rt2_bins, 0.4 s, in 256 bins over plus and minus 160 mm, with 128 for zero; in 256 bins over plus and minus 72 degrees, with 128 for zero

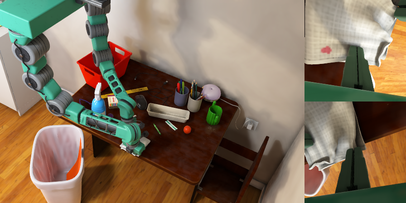R 474 -112 761, 1 26 -97, 99 -11 -2, 2. L 399 -67 751, 19 -20 -96, -2 -98 20, 0. Base. Camera 963 -1022 2184, -30 64 -70, 87 49 7

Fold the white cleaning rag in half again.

0 135 126 128 128 127 134 254 128 128 128 128 128 128 254 128 128 128
